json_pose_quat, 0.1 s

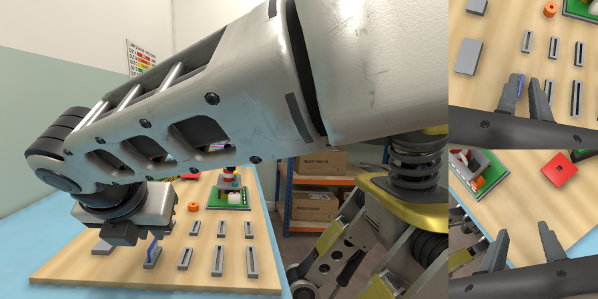R 379 -230 125, 23 44 -87, 88 -47 0, 42. L 493 235 66, 2 -61 -79, -100 -3 0, 17. Base. Camera 349 543 274, 8 -97 -22, -100 -8 0
{"right": {"position": [0.379, -0.230, 0.125], "rotation": [0.135, -0.827, -0.499, -0.220], "gripper": 0.042}, "left": {"position": [0.493, 0.235, 0.066], "rotation": [0.226, 0.678, -0.659, 0.233], "gripper": 0.017}, "base": [0.000, 0.000, 0.000]}

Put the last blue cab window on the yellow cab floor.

{"left": {"position": [0.493, 0.235, 0.065], "rotation": [0.225, 0.679, -0.659, 0.233]}}
